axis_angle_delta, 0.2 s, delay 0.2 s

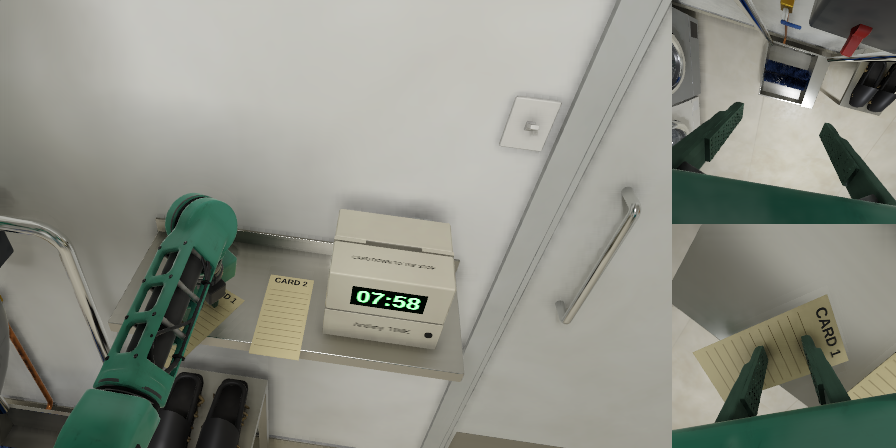R 450 -213 4, 11 15 -98, 82 -58 1, 45. L 395 358 23, 0 0 -100, 0 -100 0, 104. Base. Camera -86 -457 735, 75 3 -67, 11 -99 8

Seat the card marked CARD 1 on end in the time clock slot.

right position: -0.4 0.1 0.2; rotation: -0.61 0.74 0.28 0.6; gripper: 4.5
left position: -0.1 0.0 0.0
base: 0.0 0.0 0.0
